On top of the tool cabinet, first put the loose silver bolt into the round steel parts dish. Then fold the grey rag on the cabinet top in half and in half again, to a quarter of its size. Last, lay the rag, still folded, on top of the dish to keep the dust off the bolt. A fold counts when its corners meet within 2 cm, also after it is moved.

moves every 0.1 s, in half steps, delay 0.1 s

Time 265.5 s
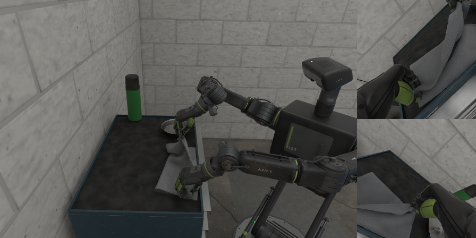C529 R505635458486599500401486499000t511545624i523551626m506553627r487547622l472549609e538609533 L510660403490599502597510480014t515469624i521439625m504441626r487441622l472439609e613619383

Lt500496500i500504500m500506499r500505500l500505500
Lt500496500i500504500m500506499r500506500l500505500
Lt500496500i500504500m500505500r500506500l500505500
Lt500495500i500505500m500505500r500506500l500505500
Lt500494500i500505500m500505500l500505500
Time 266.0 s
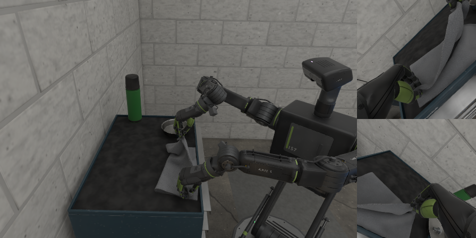C529 R505635458486599500401486499000t511545624i523551626m506553627r487547622l472549609e538609533 L510660403490599502597510480004t515465625i521444626m504448626r487450622l472447609e613619383

Lt500493499i500506499m500505499
Lt500497499i500507499
Li500507498
Lt501488497i499505499m501505498
Lt502473491i499510496m501508496
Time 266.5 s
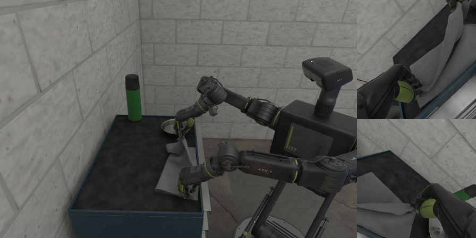C529 R505635458486599500401486499000t511545624i523551626m506553627r487547622l472549609e538609533 L510660403490599502597510480003t515467626i522449626m503451627r487453622l472451609e613619383

Lt504462483i498516492m502511494
Lt505459480i498519490m502513493
hold
hold
Li498521490
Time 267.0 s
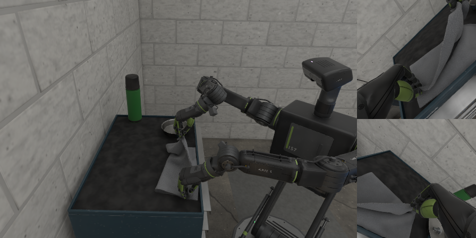C529 R505635458486599500401486499000t511545624i523551626m506553627r487547622l472549609e538609533 L510660403490599502597510480000t515463625i521447626m502450627r487453622l472451609e613619383

hold
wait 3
L501482502
L497464503e494484523
L495456505e490478530
L497460505
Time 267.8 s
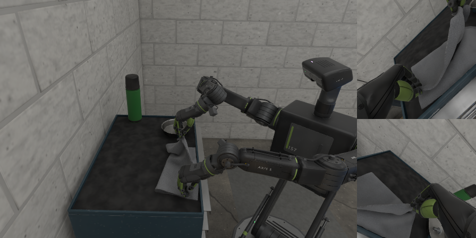C529 R505635458486599500401486499000t511545624i523551626m506553627r487547622l472549609e538609533 L509656403490599502597511480000t515463625i521447626m501450627r487453622l472451609e612617385

L497460503
L497462503
L499474502
hold
hold
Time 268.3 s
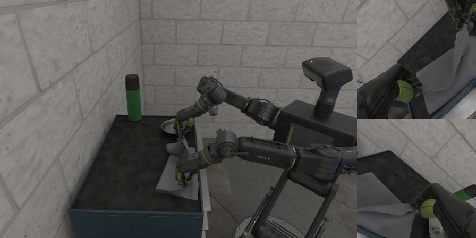C529 R505635458486599500401486499000t511545624i523551626m506553627r487547622l472549609e538609533 L507647405490599502597510480000t515463625i521447626m501450627r487453622l472451609e610613392

hold
R499488511 L499474498502492506500
R494478523 L493448498501484510500
R494474529 L489436499499482513500t505461480
R494474529 L490438501501482512500
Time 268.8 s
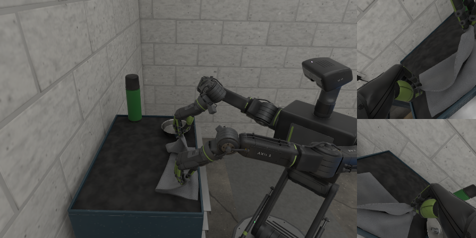C529 R504633460486599500401486499000t511545624i523551626m506553627r487547622l472549609e538610534 L506642404486599502598514486000t515463625i521447626m501450627r487453622l472451609e611611392

R491472526 L489438499501482512500
R490470522499500502500 L489440497502484514500
R488462518 L491456498501490510500
R487456514501500504500 L498476501
R491468507
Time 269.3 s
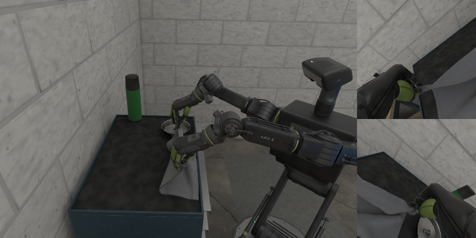C529 R501626467485599499401485499000t511545624i523551626m506553627r487547622l472549609e540611537 L502627404475597500597525500000t515462625i521447626m501450627r487453622l472451609e611605397

R499488502
L506500498
hold
hold
hold
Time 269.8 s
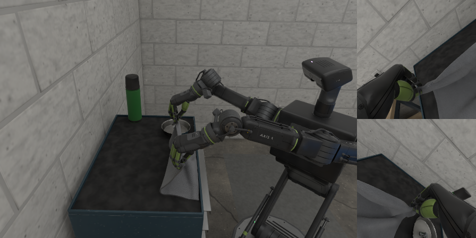C529 R499622468484599500401484499000t511545624i523551626m506553627r487547622l472549609e540610537 L502626404475597500597525500000t515462625i521447626m501450627r487453622l472451609e611605398

hold
hold
hold
hold
hold
R504482501498500501500 L504476501499500511500
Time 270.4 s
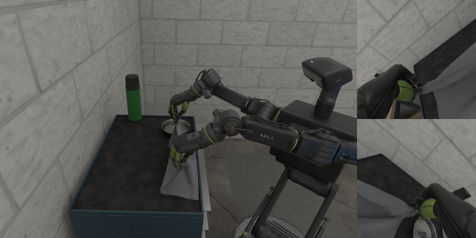C529 R499622468484599500401484499000t511545624i523551626m506553627r487547622l472549609e540610537 L502626404475597500597525500000t515462625i521447626m501450627r487453622l472451609e611605398

R504468505 L502454499500500521500e522476467
R504460505499500502500 L503442497501498525500e524472468
R504458505 L502444499501498525500e521476477
R502458506501500504500 L501446502501500525500
R500456506501502504500 L501448502501500525500
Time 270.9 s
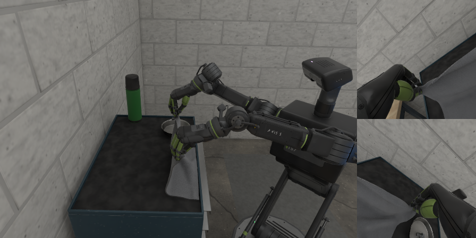C529 R499615469483599499401483499000t511545624i523551626m506553627r487547622l472549609e540608536 L500616404460592499592540501000t515462625i522446626m501450627r487453622l472451609e615599391

R497452505500500506500 L500450500500500523500
R499450502500500506500e505478495 L500452500501500518500
R499454504500500506500e507478496 L500454500501500518500
R499456504500500506500 L500458500501500516500
R497462505 L499462498500500515500
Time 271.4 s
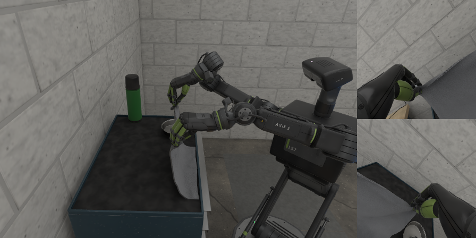C529 R498603470479598499402479499000t511545624i523551626m506553627r487547622l472549609e541602534 L499602404443582500582557501000t515461625i522446626m501450627r487453622l472451609e619595388

R499466502501500504500 L500466500500500515500
R501478502 L502480499
hold
L504496499
hold
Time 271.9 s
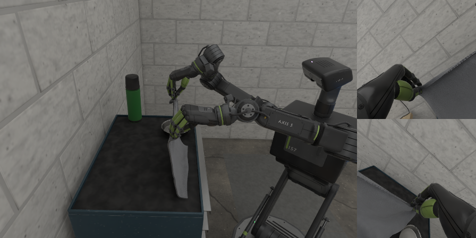C529 R497597470476597500403476499000t511545624i523551626m506553627r487547622l472549609e541600533 L498596404436577500577564501000t515461625i522446627m501450627r487453622l472451609e620594388

hold
hold
hold
hold
hold
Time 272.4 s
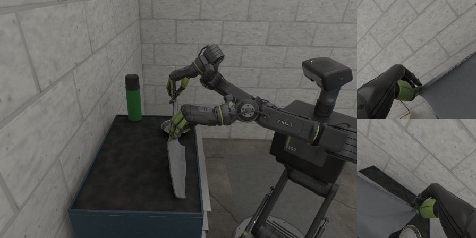C529 R497597470476597500403476499000t511545624i523551626m506553627r487547622l472549609e541600533 L498596404436577500577564501000t515461625i522446627m501450627r487453622l472451609e620594388

hold
hold
hold
hold
hold
hold
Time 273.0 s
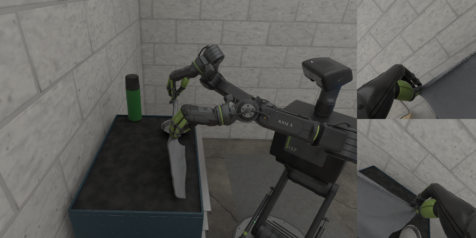C529 R497597470476597500403476499000t511545624i523551626m506553627r487547622l472549609e541600533 L498596404436577500577564501000t515461625i522446627m501450627r487453622l472451609e620594388

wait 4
R510478497 L513478496
R517460493 L521460494499500498500
R521452492 L527452492e508476506
R521454494 L527454492499500498500
R521456494 L527456492501500496500
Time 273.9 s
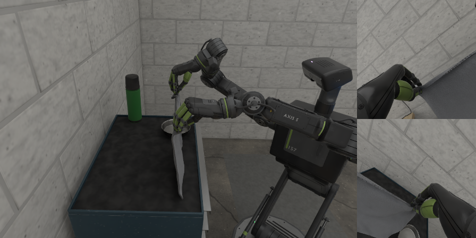C529 R499589469476597500403476499000t511545624i523551626m506553627r487547622l472549609e542596530 L501589403437577499577563500000t515461625i522446627m501450627r487453622l472451609e621591388

R526460495 L527460494500498494500
R535472498 L536470496499498490500
R546482499e514482506 L546482499501500487500
R552490500e521480517 L551488498500500485500
R549496498e522482519 L549496498499500484500
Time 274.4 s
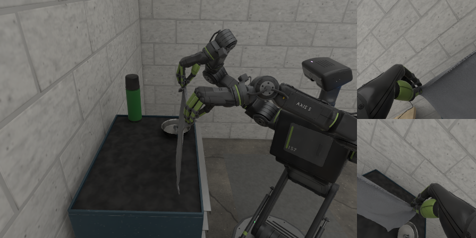C529 R507582468476597500403476499000t511545624i523551626m506553627r487547622l472549609e544590528 L510582402444583499583556501000t515461625i522446627m501450627r487453622l472451609e625586387

R533514499e511500518 L533516499500500485500
R513532501500500500500e499516517 L513534501501500489500
R490542501 L489542499501500496500
R475538501 L477538498501500502500
R471534500 L471534500500500506500
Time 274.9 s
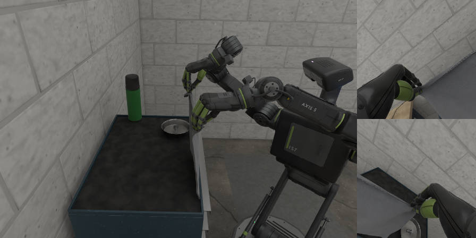C529 R511589468476597500403476499000t511545624i523551626m506553627r487547622l472549609e546590532 L514588402451587500587549501000t515461625i522446626m501450627r487453622l472451609e628585384

R471528500 L471530500500500508500
R471528500 L473528499500500508500
R469528501 L473530499498500509500
R470530502 L471530500499500511500
R471530502 L473532499501500512500
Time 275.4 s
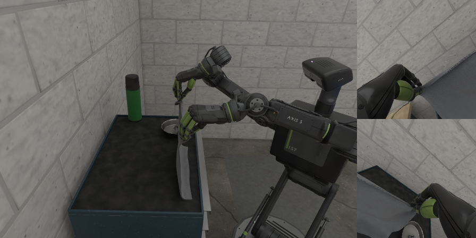C529 R502598468476597500403476499000t511545624i523551626m506553627r487547622l472549609e543596533 L504597402445584499584555501000t515461625i522446627m501450627r487453622l472451609e623591385

R473528501 L475530501501500512500
R475526501 L477526500499500513500
R477524500 L479524500499500511500
R479522500 L481522499501500510500e482532503
R487512499 L490514501e488526501
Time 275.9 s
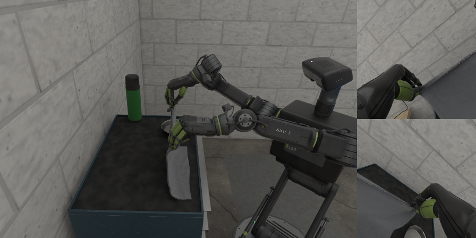C529 R494606468476597500403476499000t511545624i523551626m506553627r487547622l472549609e542601535 L496605402437578499578563501000t515461625i522446627m501450627r487453622l472451609e620597385

R498502501 L500504500
hold
hold
hold
hold
